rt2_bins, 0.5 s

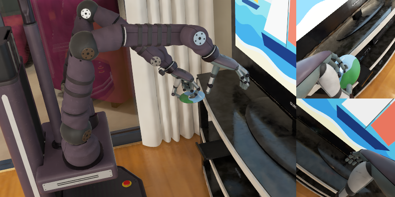R 627 -252 861, 0 0 -100, 100 0 0, 114, tips 15 -24 137, 21 109 141, 4 109 141, -13 110 136, -28 111 118. L 562 100 653, -1 -6 -100, -95 32 -1, 29, tips 15 -10 124, 15 -71 123, 7 -36 71, -9 -34 63, -23 -33 56. Camera 179 -1461 1534, 12 87 -47, 97 -19 -12

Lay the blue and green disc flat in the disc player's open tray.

0 128 128 128 128 128 128 0 128 128 128 128 128 128 128 128 128 128 128 128 128 128 128 114 119 38 129 128 128 225 128 128 128 128 128 128 128 128 128 128 128 128 128 128 128
